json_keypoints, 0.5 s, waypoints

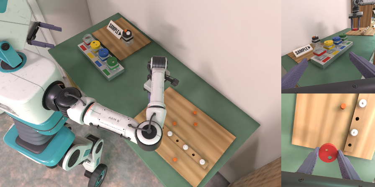R 342 -466 72, 0 0 -100, -96 28 0, 55. L 444 202 118, 33 -92 -21, -94 -33 0, 128. Base. Camera -199 -640 996, 48 23 -84, 43 -90 0
{"right": {"points": [341.5, -465.3, 191.6, 377.7, -476.2, 71.7, 305.7, -455.3, 71.6]}, "left": {"points": [404.9, 312.9, 143.4, 374.5, 177.5, 118.3, 514.0, 227.1, 118.4]}, "base": [0.0, 0.0, 0.000]}

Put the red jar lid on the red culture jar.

{"right": {"points": [361.1, -406.6, 207.9, 394.5, -396.6, 87.8, 327.1, -416.8, 88.0]}, "left": {"points": [404.9, 312.9, 143.5, 374.4, 177.5, 118.4, 513.9, 227.0, 118.5]}}
